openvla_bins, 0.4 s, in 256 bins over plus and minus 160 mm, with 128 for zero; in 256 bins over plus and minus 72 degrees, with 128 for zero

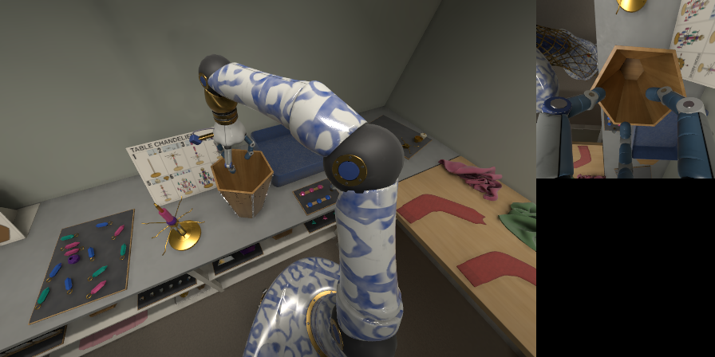R -106 -59 573, 0 62 79, 5 -79 62, 65, tips 0 -40 146, 35 20 147, -35 20 146. Base. Head 20 52. Camera 1608, 0 -61 -79

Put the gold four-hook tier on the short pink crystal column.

128 128 128 128 128 128 117 128 128 128 128 128 128 128 128 128 181 46 107 128 128
